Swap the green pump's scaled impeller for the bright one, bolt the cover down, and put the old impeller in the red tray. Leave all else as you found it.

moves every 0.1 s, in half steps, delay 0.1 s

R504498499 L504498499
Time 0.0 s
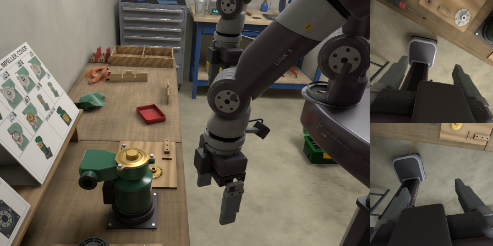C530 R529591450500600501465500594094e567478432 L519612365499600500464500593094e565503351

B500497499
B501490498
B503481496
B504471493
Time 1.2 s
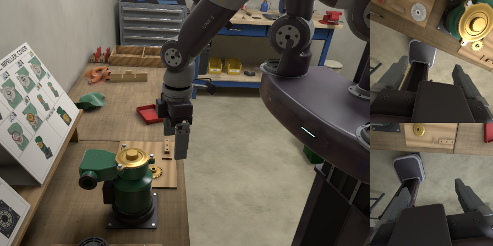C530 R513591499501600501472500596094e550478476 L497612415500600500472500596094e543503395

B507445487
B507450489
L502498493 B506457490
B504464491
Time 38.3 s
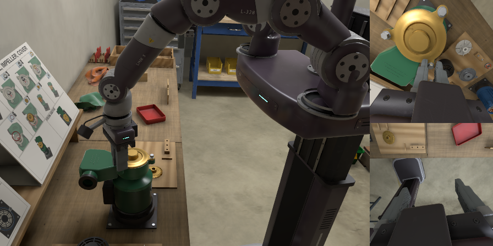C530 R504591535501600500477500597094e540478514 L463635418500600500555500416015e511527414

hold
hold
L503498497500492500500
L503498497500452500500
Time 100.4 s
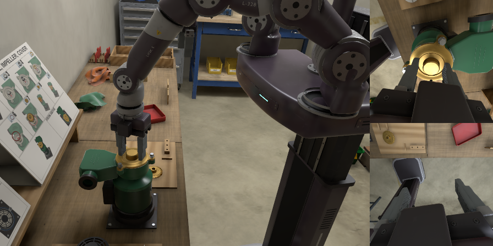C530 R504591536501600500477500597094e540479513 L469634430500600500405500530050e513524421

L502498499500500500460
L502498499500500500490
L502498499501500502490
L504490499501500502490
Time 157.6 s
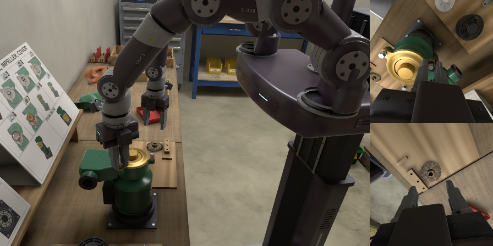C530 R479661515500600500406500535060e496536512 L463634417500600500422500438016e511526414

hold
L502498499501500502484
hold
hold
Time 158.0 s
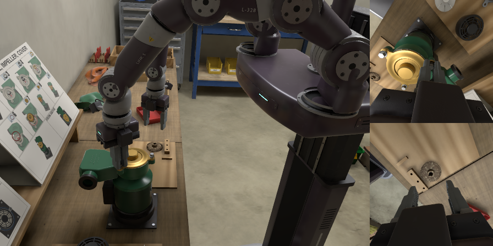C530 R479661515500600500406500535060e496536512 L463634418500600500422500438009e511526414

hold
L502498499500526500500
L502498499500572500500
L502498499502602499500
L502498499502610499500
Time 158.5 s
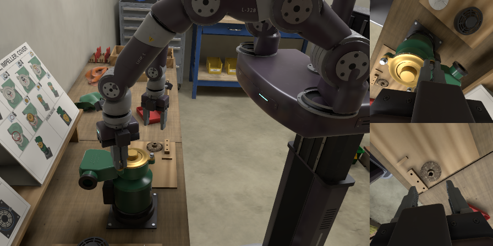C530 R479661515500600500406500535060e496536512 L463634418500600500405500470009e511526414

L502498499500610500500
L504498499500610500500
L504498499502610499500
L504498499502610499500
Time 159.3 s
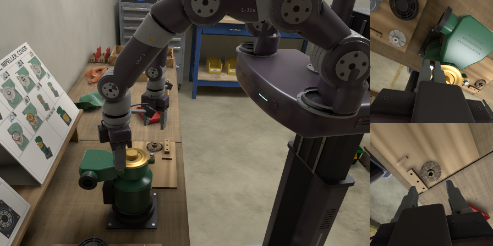C530 R479661515500600500406500535060e496536512 L463634418500600500483500599009e511526414

L504498499502610499500
L504498499501612502500
L504498499501612502500
L503498497500610500500
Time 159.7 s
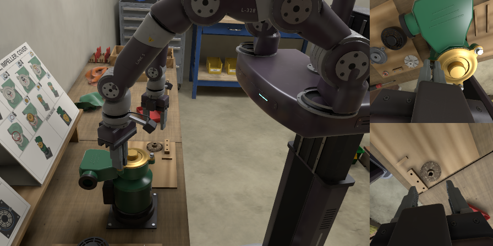C530 R479661515500600500406500535060e496536512 L463634418500600500563500577009e511526414

L503498497500610500500
L503498497500610500500
L503498497500610500500
L503498497500612500500
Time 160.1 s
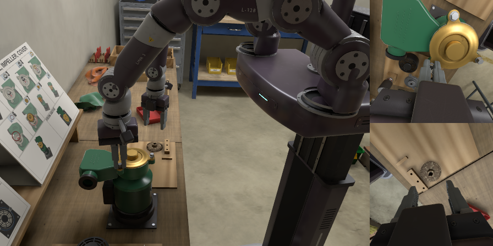C530 R479661515500600500406500535060e496536512 L463634418500600500599500515009e511526414

L501498497500610500500
L501498497501610502500
L501498497503612501500
L501498497502612499500
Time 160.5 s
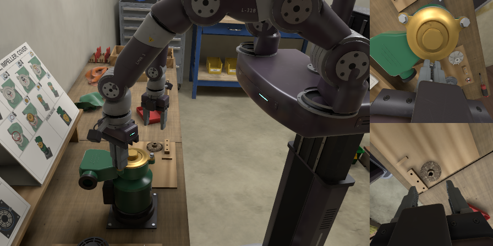C530 R479661515500600500406500535060e496536512 L463634418500600500576500435009e511527414

L501498497500584500500
L501498497501540502500
L501498497501510502500
hold
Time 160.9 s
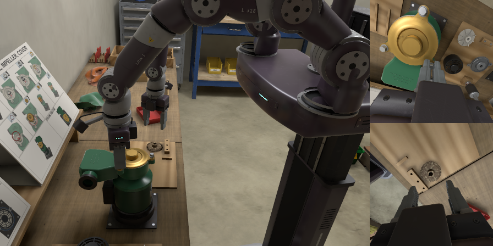C530 R479661515500600500406500535060e496536512 L463634418500600500526500403009e511527413

hold
L501498497500498500515
L501498497500500500508
hold
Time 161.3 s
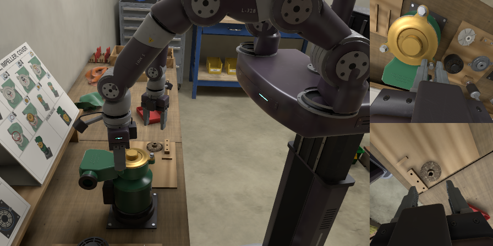C530 R479661515500600500406500535060e496536512 L463634418500600500526500403024e511527413

hold
L504498499500472500500
L504498499498426501500
L502498499498396501500
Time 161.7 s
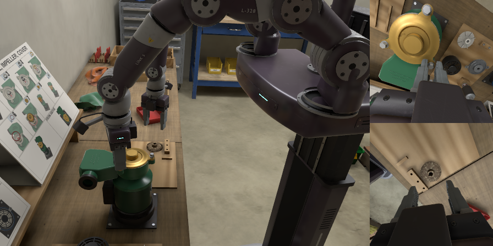C530 R479661515500600500406500535060e496536512 L463634417500600500549500413017e511527413

L502498499500388500500
L504498499500386500500
L504498499500386500500
L502498499500388500500
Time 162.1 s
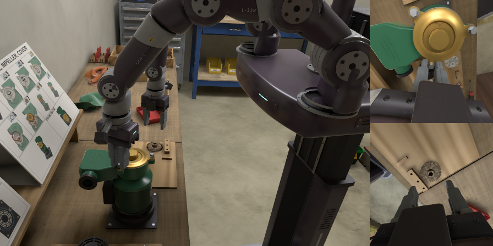C530 R479661515500600500406500535060e496536512 L463634418500600500598500482017e511526413

L502498499500388500500
L504498499499386498500
L504498499499386498500
L502498499498386501500
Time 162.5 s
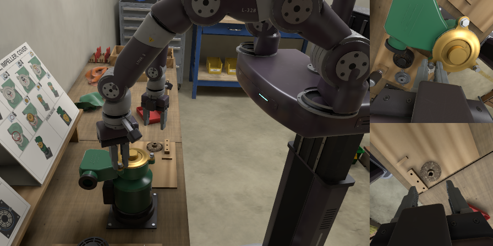C530 R479661515500600500406500535060e496536512 L463634418500600500577500564017e511526413

L502498499498388501500
L504498499500386500500
L504498499500386500500
L501498497500386500500
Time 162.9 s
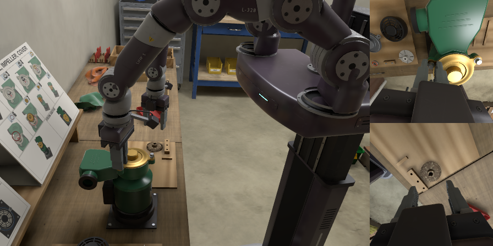C530 R479661515500600500406500535060e496536512 L463634418500600500502500600017e511526414

L501500497500386500500
L504500499500386500500
L504498499500386500500
L502496499500388500500
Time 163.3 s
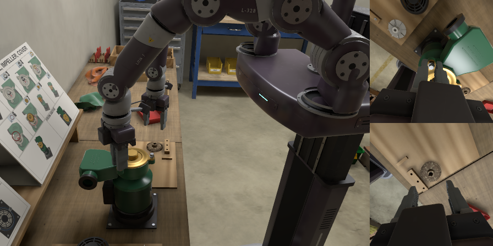C530 R479661515500600500406500535060e496536512 L463634418500600500424500565017e511527414

L502498499500386500500
L504498499500386500500
L504498499500386500500
L502498499498386501500
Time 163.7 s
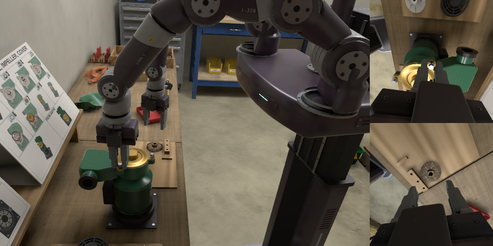C530 R479661515500600500406500535060e496536512 L463634418500600500400500495017e511527413

L501498497498386501500
L502498499500414500500
L504498499500460500500
L504498499500490500483
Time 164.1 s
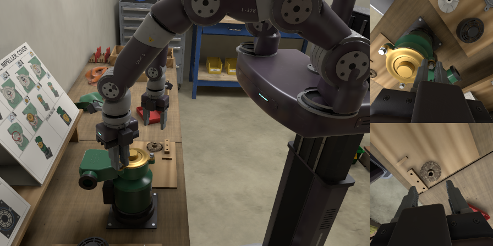C530 R479661515500600500406500535060e496536512 L463634418500600500429500430017e511526414

hold
hold
hold
L502498499501526502500
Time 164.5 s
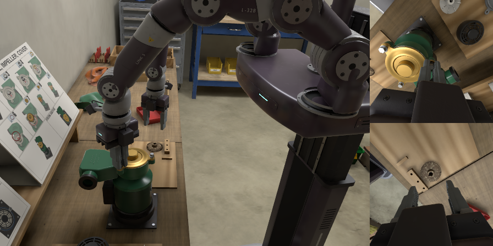C530 R479661515500600500406500535060e496536512 L463634418500600500429500429009e511526414

L502498499501572502500
L502500499500604500500
L502500499500612500500
L502500499503612501500
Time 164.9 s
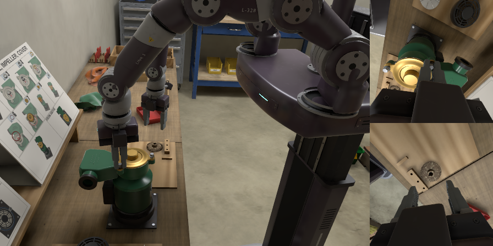C530 R479661515500600500406500535060e496536512 L463634418500600500400500491009e511526414

L502500499502614499500
L504500499500614500500
L504500499500614500500
L504500499500614500500
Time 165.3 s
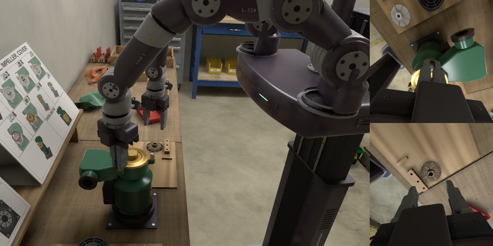C530 R479661515500600500406500535060e496536512 L463634418500600500429500571009e511526414

L504500499502612499500
L504500499502614499500
L504500499500614500500
L504500499500614500500
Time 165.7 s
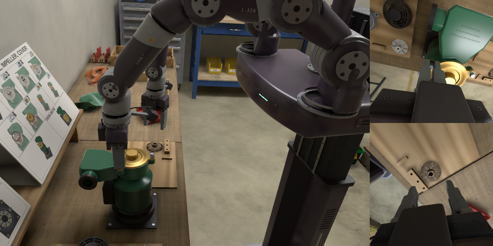C530 R479661515500600500406500535060e496536512 L463634418500600500508500600009e511527414

L504500499500614500500
L504500499500612500500
L504500499502614499500
L504500499502614499500
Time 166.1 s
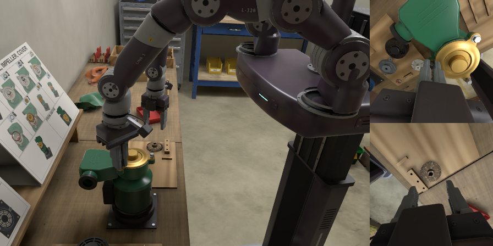C530 R479661515500600500406500535060e496536512 L463634418500600500575500566009e511527414

L503500497501612502500
L503500497501612502500
L503500497500612500500
L503500497500614500500
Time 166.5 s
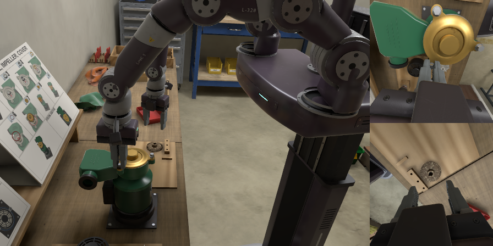C530 R479661515500600500406500535060e496536512 L463634418500600500597500474009e511527414

L503500497500614500500
L501500497500614500500
L501500497502614499500
L501500497502586499500
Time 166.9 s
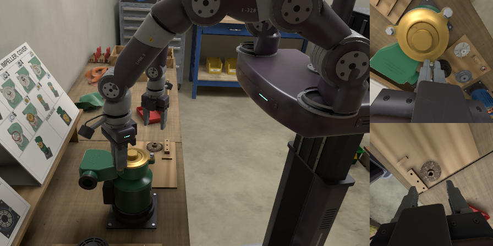C530 R479661515500600500406500535060e496536512 L463634418500600500552500415009e511527414

L501500497501542502500
hold
hold
L502500499500500500514
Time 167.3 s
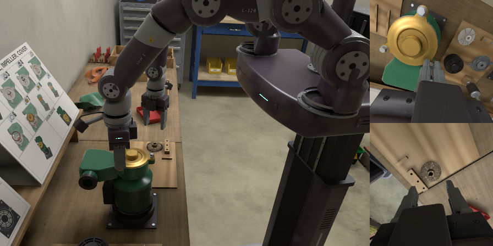C530 R479661515500600500406500535060e496536512 L463634418500600500525500403009e511527413

L502500499500500500508
hold
hold
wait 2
L503496497500490500500
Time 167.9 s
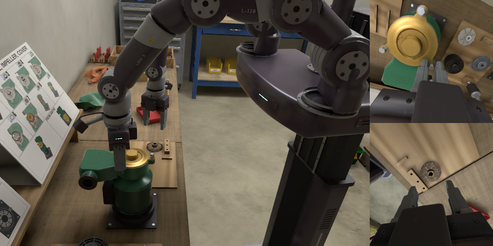C530 R479661515500600500406500535060e496536512 L463635418500600500525500403017e511527414

L503496497500450500500
L502498499500408500500
L502500499500390500500
L502498499498388501500
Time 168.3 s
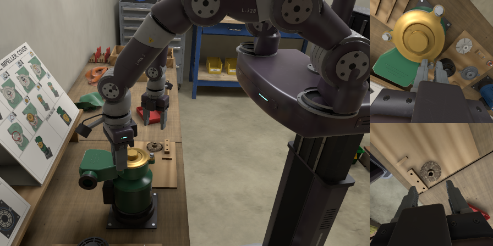C530 R479661515500600500406500535060e496536512 L463634418500600500567500426017e511527413

L504498499498388501500
L504498499500386500500
L504498499500386500500
L501498497500388500500
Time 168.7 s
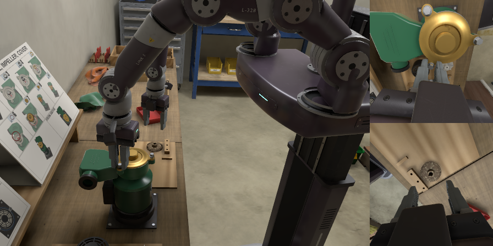C530 R479661515500600500406500535060e496536512 L463634418500600500600500503017e511527414

L501498497500386500500
L504498499499386498500
L504498499499386498500
L502498499500388500500
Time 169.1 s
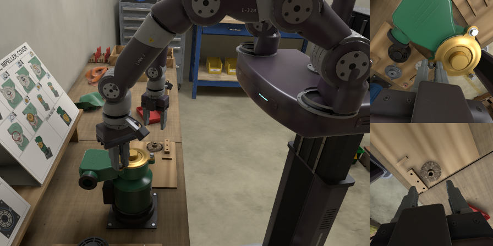C530 R479661515500600500406500535060e496536512 L463634418500600500562500579017e511527414

L502498499500386500500
L504498499500386500500
L502498499500386500500
L502498499500388500500
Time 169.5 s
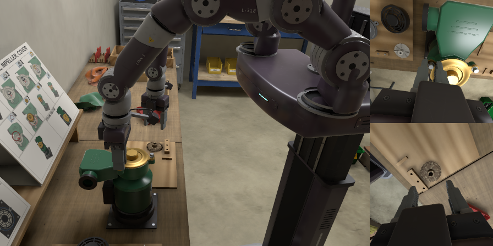C530 R479661515500600500406500535060e496536512 L463634418500600500479500598017e511527414

L504498499500388500500
L504498499500386500500
L501498497500388500500
L501498497498386501500
